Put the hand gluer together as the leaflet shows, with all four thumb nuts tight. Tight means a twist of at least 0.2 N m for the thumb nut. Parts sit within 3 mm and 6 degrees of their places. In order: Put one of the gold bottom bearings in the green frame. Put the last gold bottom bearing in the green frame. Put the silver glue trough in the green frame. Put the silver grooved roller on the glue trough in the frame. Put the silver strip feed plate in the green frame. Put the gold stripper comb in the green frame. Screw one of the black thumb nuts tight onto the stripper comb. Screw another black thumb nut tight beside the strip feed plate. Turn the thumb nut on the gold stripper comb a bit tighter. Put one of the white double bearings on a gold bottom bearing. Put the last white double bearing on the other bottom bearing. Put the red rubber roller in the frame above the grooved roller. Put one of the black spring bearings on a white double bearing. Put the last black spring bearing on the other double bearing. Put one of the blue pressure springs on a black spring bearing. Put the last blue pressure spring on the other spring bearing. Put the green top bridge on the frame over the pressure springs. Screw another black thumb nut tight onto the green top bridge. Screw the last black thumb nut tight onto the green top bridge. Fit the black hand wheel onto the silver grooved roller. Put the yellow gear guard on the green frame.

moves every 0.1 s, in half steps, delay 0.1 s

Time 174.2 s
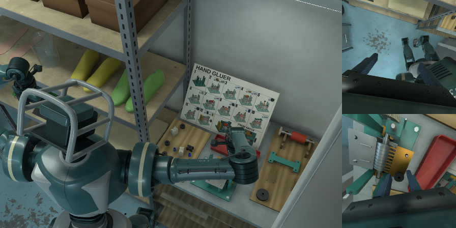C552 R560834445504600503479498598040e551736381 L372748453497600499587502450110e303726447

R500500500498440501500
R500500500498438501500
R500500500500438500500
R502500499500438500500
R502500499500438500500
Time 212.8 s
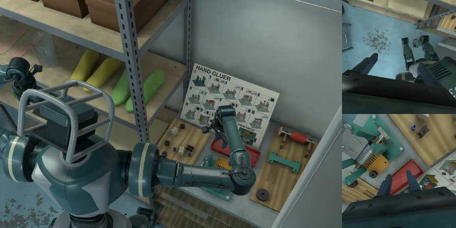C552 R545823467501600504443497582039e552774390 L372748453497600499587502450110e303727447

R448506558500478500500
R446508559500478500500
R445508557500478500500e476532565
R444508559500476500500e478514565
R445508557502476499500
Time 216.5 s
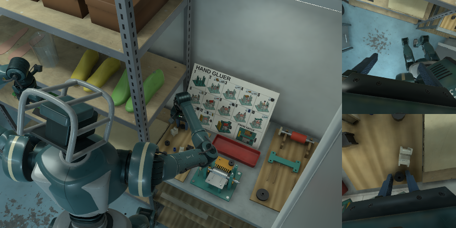C552 R504850507498600505408497539034e527798431 L372748453497600499587502450110e303726447

hold
R500500500500500500495
hold
R500500500500500500495
hold
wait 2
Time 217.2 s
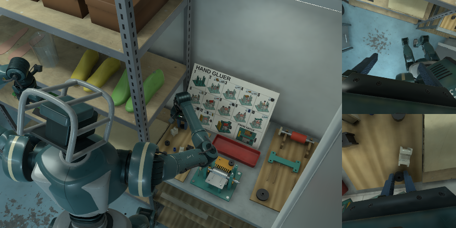C552 R504850507498600505408497539025e527798431 L372748453497600499587502450110e303726447

hold
R501482502500498500500
R501464502500494500500
R504448495500488500500
R508442484500480500500
R513448473498472501500
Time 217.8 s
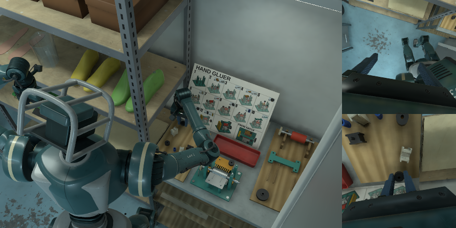C552 R505840505498600505405497531025e530794431 L372748453497600499587502450110e303726447

R514460465498466501500
R516464461500464500500
R518466460500462500500
R518464460497462500500
R516462461497464500500
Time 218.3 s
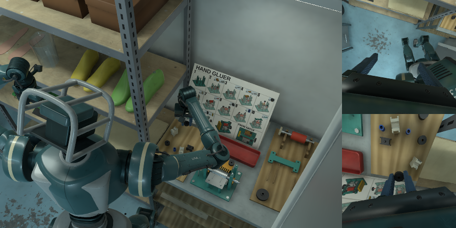C552 R508829494497600504400497497025e538788423 L372748453497600499587502450110e303726447

R514462462500464500500
R514466462500464500500
R517472463500462500500
R519476461498462501500
R519480461498464501500
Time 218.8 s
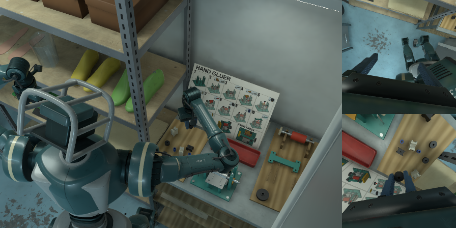C552 R513820482496600502407497462025e545781414 L372748453497600499587502450110e303726447

R520484460500464500500
R522484459500462500500
R522482459500462500500
R520482460500464500500
R519486459498464501500
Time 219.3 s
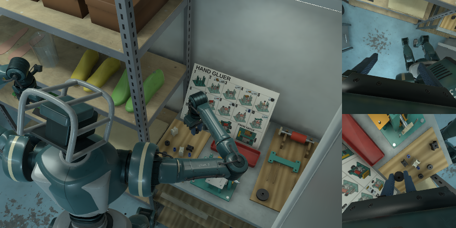C552 R518816470495600501426497433025e551773402 L372748453497600499587502450110e303726447

R520484460498464501500
R520484460500464500500
R522486462500464500500
R522486462500462500500
R520486460500462500500
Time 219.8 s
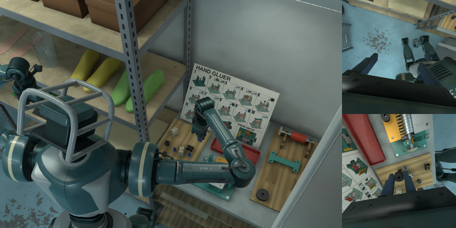C552 R525812458495600499454497411025e554760389 L372748453497600499587502450110e303726447

R519490461500466500500
R512494476498480501500
R504498492498494501500
R500500500
hold
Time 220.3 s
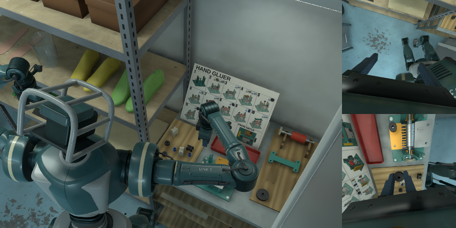C552 R528810452495600498469496405025e554752383 L372748453497600499587502450110e303726447

R500500497500496500500
R506502481500484500500
R510502463500470500500
R514500455500464500500
R516500454500462500500
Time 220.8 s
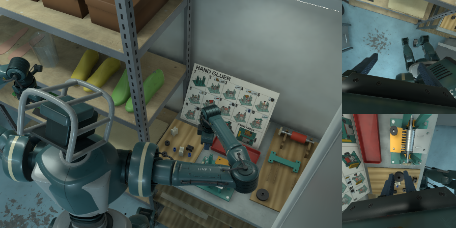C552 R530810445496600497488497401025e552743377 L372748453497600499587502450110e303726447

R514500455500462500500
R514498458500464500500
R514498458500464500500
R515498457500462500500
R514498455500462500500
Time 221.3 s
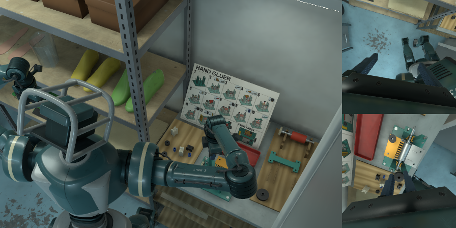C552 R535810433497600496523497403025e546730366 L372748453497600499587502450110e303726447

R513498456500464500500
R513500456498464501500
R513502456498462501500
R514506462500462500500
R514512468500462500500
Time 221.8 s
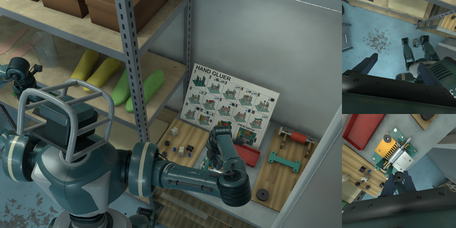C552 R540811421498600495555497417025e539723357 L372748453497600499587502450110e303726447

R513516473500464500500
R515520477500464500500
R515520479499462498500
R513522481499462498500
R511534485500466500500
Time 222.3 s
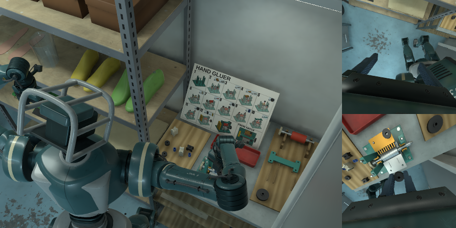C552 R545816415500600495581497441025e537723355 L372748453497600499587502450110e303726447

R509546489500472500500
R504548495500478500500
R502542499500486500500
R500530500500494500500
R500520500
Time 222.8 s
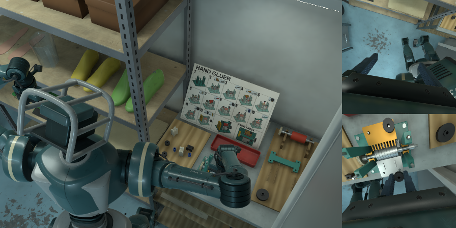C552 R547827414501600495590497456025e541726358 L372748453497600499587502450110e303726447

R500514500
R500512500
hold
R500502500
hold
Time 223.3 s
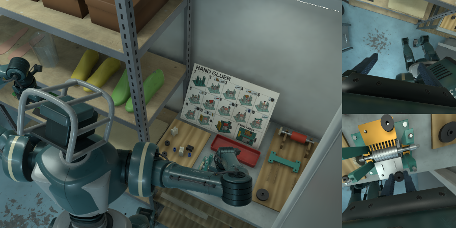C552 R547830414501600495590497456025e542727359 L372748453497600499587502450110e303726447

hold
R500502497500498500500
R502506496502498499500
R502506496
hold
R500502500
hold
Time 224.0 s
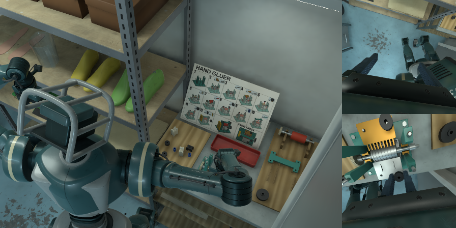C552 R547831413501600496590497457025e542727359 L372748453497600499587502450110e303726447

R500504500
hold
R500504500
hold
R500502500
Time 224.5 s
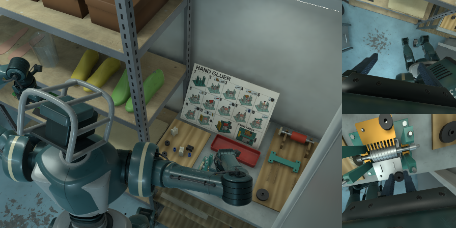C552 R547832413501600496590497457025e542727360 L372748453497600499587502450110e303726447

R500502500
R500504500
R500504503
R500504500
R500504500
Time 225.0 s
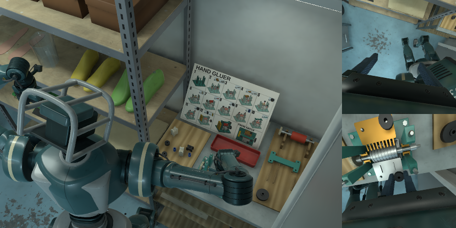C552 R547833413501600496590497457025e543728360 L372748453497600499587502450110e303726447

hold
hold
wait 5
R500500500500508500500
R500500500500544500500
R502500499500584500500
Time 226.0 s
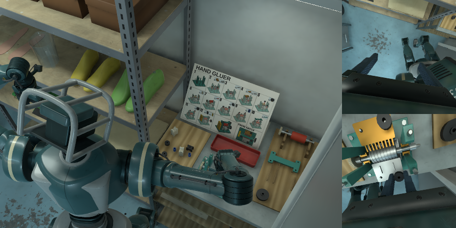C552 R546833413501600496583497445025e543728361 L372748453497600499587502450110e303726447

R502500499500602500500
R502500499500606500500
R502500499500606500500e501506494
R502500499500608500500
R500500500500608500500
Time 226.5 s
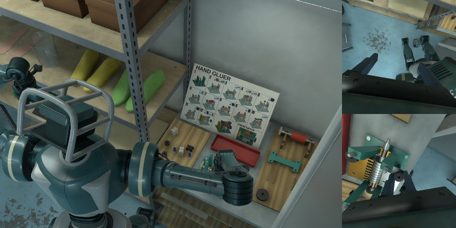C552 R543833413497600497500497400025e543729360 L372748453497600499587502450110e303726447

R500500500500608500500
R500500500501606502500
R500500500501608502500e498506494
R500500500500608500500
R500500500500608500500
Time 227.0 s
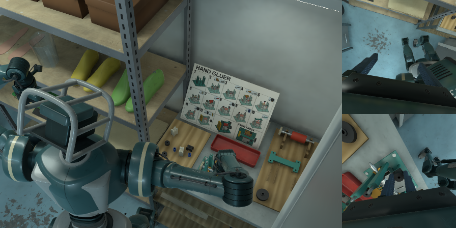C552 R541833416495600502415497447025e543729360 L372748453497600499587502450110e303726447

R500500500500606500500
R500500500500606500500e499504496
R500500500500606500500
R500500500500608500500
R502500499500608500500
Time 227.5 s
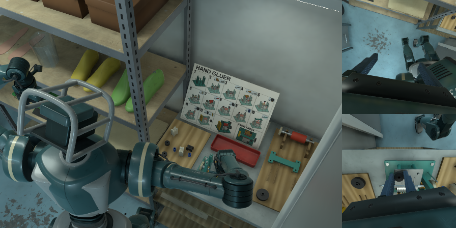C552 R543833419499600505410497543025e543730359 L372748453497600499587502450110e303726447

R502500499500608500500e499506496
R502500499500606500500
R500500500500606500500
R500500500500608500500
R500500500501608502500
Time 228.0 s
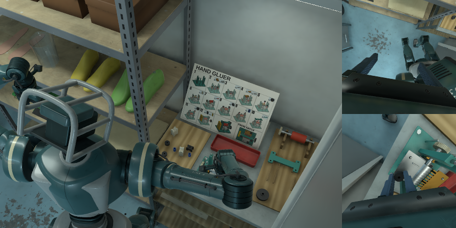C552 R546833420504600504488497599025e543730359 L372748453497600499587502450110e303726447

R500500500501608502500e500506493
R500500500500606500500
R500500500500606500500
R500502500500598500500
R500502500500562500500
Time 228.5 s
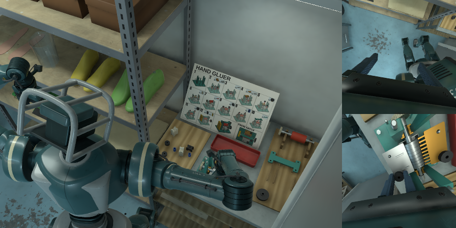C552 R548833417505600499576497565025e543731358 L372748453497600499587502450110e303726447

R500500500500522500500
hold
hold
R500502500500500500515
R500502500500500500508
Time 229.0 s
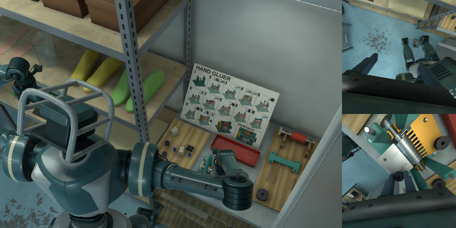C552 R548833417505600499582497557031e543731358 L372748453497600499587502450110e303726447

R500500500
hold
R500500500500494500500
R500500500500456500500e499502496
R500500500500414500500
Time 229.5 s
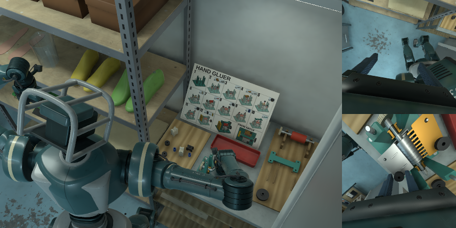C552 R548833417505600500574497568033e543731358 L372748453497600499587502450110e303726447

R502500499500396500500
R502500499500394500500
R500498500500394500500e499500498
R500498500502394499500
R500500500502394499500
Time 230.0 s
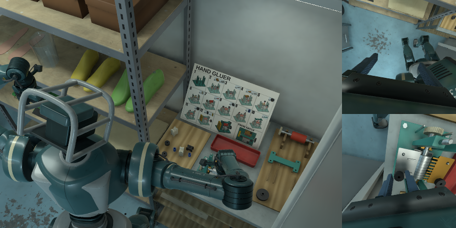C552 R546833419503600505474496597033e542731358 L372748453497600499587502450110e303726447

R500500500500392500500
R500500500500392500500
R500500500499394498500e500500500
R500500500499394498500
R500500500500394500500
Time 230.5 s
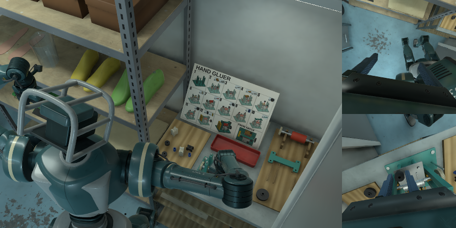C552 R543833419499600505408497539033e543730359 L372748453497600499587502450110e303726447

R500500500500392500500
R500500500500392500500
R500500500500392500500e502502499
R500500500500394500500
R500500500500394500500
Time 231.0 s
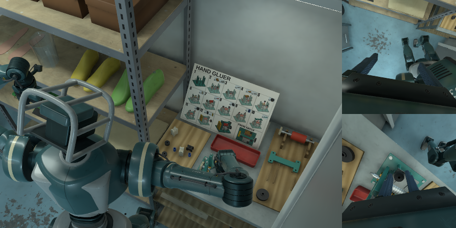C552 R541833416496600502418497443033e543729360 L372748453497600499587502450110e303726447

R500500500500392500500
R500500500500394500500
R500502500500394500500e500502500
R500502500500392500500
R500500500500394500500
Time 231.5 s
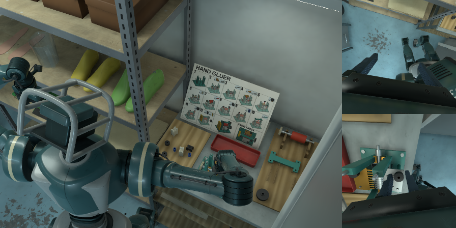C552 R544834413497600497514497401033e543729360 L372748453497600499587502450110e303726447

R500498500499394498500
R500500500500392497500
R500500500500392500500e500502497
R502500499498400501500
R500500500500438500500
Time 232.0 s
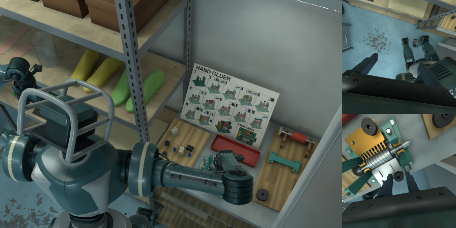C552 R547833413501600495586497449033e543728361 L372748453497600499587502450110e303726447

R500500500500478500500
hold
hold
hold
R500500500500500500495
hold
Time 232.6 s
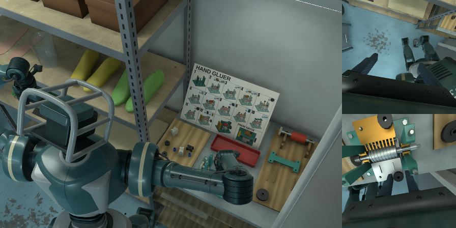C552 R547833413501600496590497457029e543728361 L372748453497600499587502450110e303726447

R500500500500500500495
hold
R503500500500502500495
hold
hold
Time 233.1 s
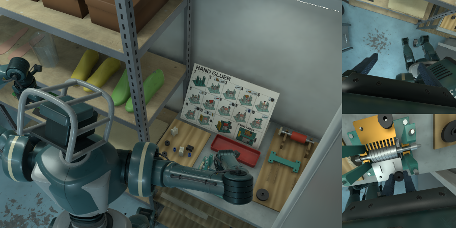C552 R547833413501600496590497457024e543728361 L372748453497600499587502450110e303726447

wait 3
R502500499502544499500
R502500499500588500500
R502500499500606500505
R502500499500608500500e499506496
R502500499500608500500
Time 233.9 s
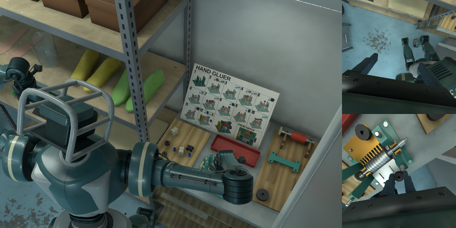C552 R545833413498600496548497412024e543728361 L372748453497600499587502450110e303726447

R502498499500606500500
R502500499500608500500
R502500499500608500500
R502500499500608500500e500506493
R502500499501608502500
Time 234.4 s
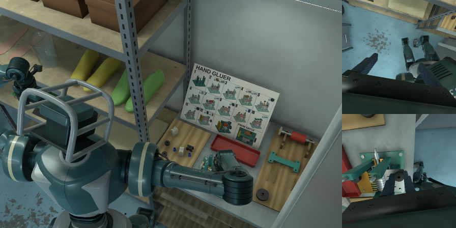C552 R542833414496600499452497412024e543729360 L372748453497600499587502450110e303726447

R502500499501608502500
R502500499500608500500
R502500499500608500500
R502500499500608500500e499504496
R502500499500608500500
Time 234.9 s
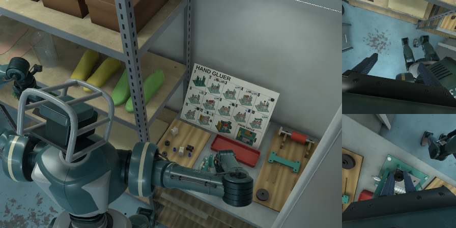C552 R542833418497600504400497494024e543729360 L372748453497600499587502450110e303726447

R502500499500606500500
R502500499500606500500
R500500497500608500500e501506494
R500500497501608502500
R502500499501608502500
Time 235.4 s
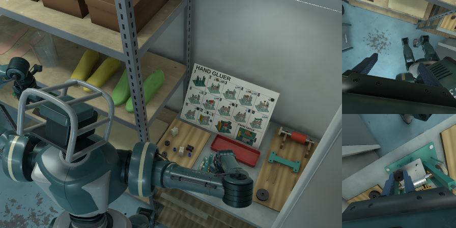C552 R544834420502600505442497581024e543730359 L372748453497600499587502450110e303726447

R500500500500606500500
R499500498500606500500
R499500498501608502500e498506494
R500500497501608502500
R502500499501606502500
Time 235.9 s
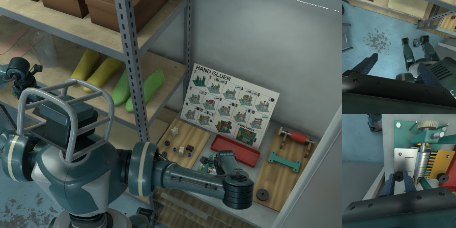C552 R548834418505600502538496592024e543731358 L372749453497600499587502450110e303726447

R500500500498600501500
R500500500500562500500
R500498500500522500500
hold
hold
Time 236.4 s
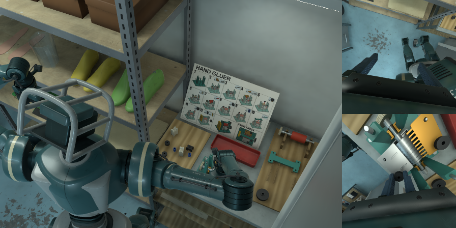C552 R548834417505600499582496557024e543731358 L372748453497600499587502450110e303726447

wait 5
R502496499500500500515
R502496499500500500510
R500498500
hold
R500502500500476500500
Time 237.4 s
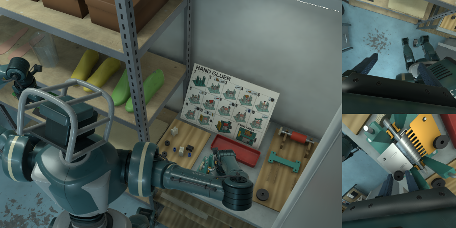C552 R548833417505600499582496557034e543731358 L372748453497600499587502450110e303726447

R500500500500434500500e499502498
R500500500500404500500
R497500500500394500500
R499500498500392500500
R500500500500392500500e500500500
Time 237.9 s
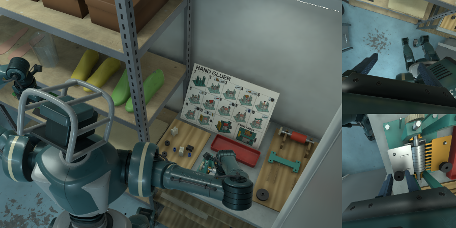C552 R547833419504600503524496597034e542730358 L372748453497600499587502450110e303726447

R501500502499392498500
R500500500499392498500
R500500500500394500500
R500500500500394500500e499500498
R500500500500394500500
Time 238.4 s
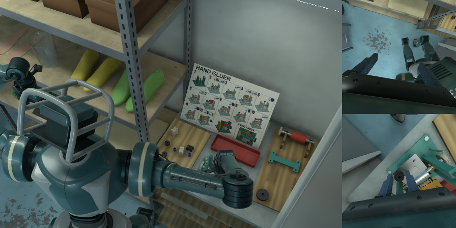C552 R544833419501600505430497572034e543730359 L372748453497600499587502450110e303726447

R500500500500394500500
R500500500500394500500
R501498502500394500500
R502498499500392500500e500500497
R502500499500392500500
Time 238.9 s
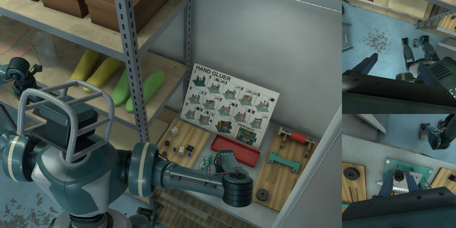C552 R542833417496600503402497480034e543729359 L372748453497600499587502450110e303726447

R500502500500392500500
R498502501500394500500
R500500500500392500500
R500498500500394500500e499500498
R500500500500394500500
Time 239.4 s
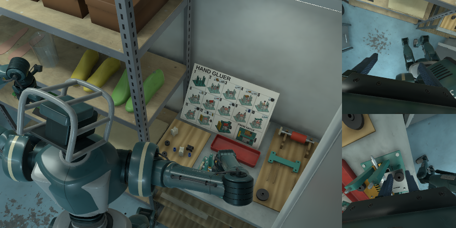C552 R542833414495600499465497406034e543729360 L372748453497600499587502450110e303726447

R499500498500394500500
R500500500500394500500
R500500500502392499500
R500502500502394499500e499502498
R500500500499392498500
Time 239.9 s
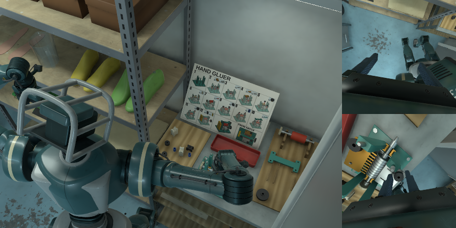C552 R545833413499600496560498420034e543728361 L372748453497600499587502450110e303726447

R500500500499418498500
R500500500500460500500
hold
hold
hold
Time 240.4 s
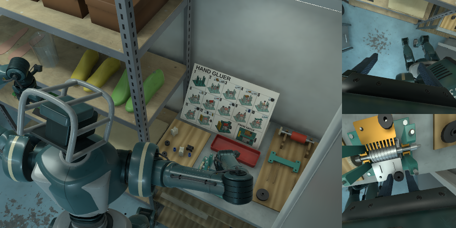C552 R547833413501600496590497457034e543728361 L372748453497600499587502450110e303726447

R500500500500500500495
hold
R500500500500500500495
hold
R502500499500500500495
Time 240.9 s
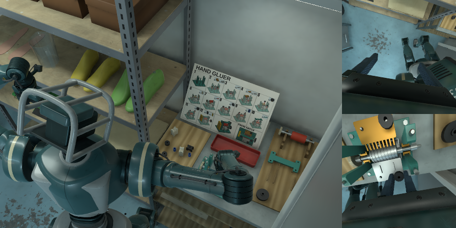C552 R547833413501600496590497457025e543728361 L372748453497600499587502450110e303726447

hold
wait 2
R502500499500546500500
R502500499500590500500
R502500499500606500500e499506496
R502500499500606500500
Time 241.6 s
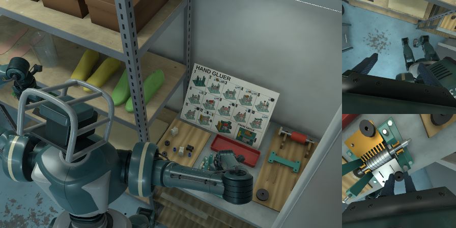C552 R545833413499600496557497418025e543728361 L372749453497600499587502450110e303726447

R502500499500608500500
R502500499500608500500
R502500499500610500500
R502500499501608502500e500506493
R502500499501608502500
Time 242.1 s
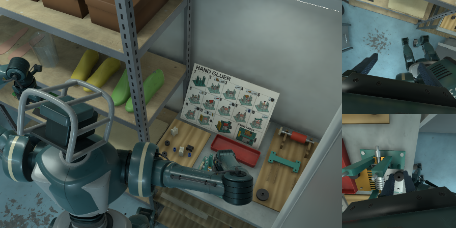C552 R542833414495600500452498412025e543729360 L372748453497600499587502450110e303726447

R502498499500610500500
R502498499500610500500
R502498499500608500500
R502498499500608500500e499506496
R502498499498608501500
